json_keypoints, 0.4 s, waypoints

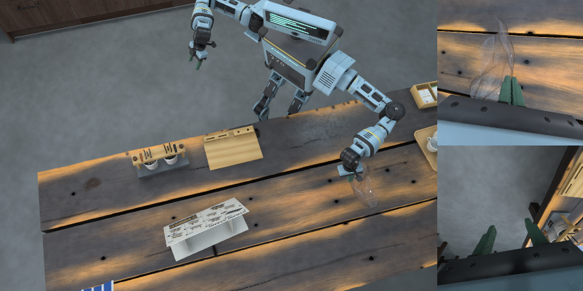R 405 -401 1069, 32 -9 -94, 26 97 0, 61. L 350 635 970, -2 36 -93, 74 -62 -25, 2. Base. Camera 1237 518 2741, -30 -27 -92, -66 75 0
{"right": {"points": [367.2, -390.7, 1182.4, 394.7, -440.1, 1069.1, 415.6, -361.6, 1069.0]}, "left": {"points": [352.8, 592.0, 1082.5, 358.1, 628.1, 967.6, 342.0, 641.5, 973.1]}, "base": [0.0, 0.0, 0.000]}

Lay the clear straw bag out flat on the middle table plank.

{"right": {"points": [367.2, -390.6, 1182.4, 394.8, -440.0, 1069.0, 415.6, -361.4, 1069.0]}, "left": {"points": [454.2, 528.7, 965.2, 444.6, 572.8, 853.5, 429.0, 583.6, 861.0]}, "base": [0.0, -0.3, 0.000]}
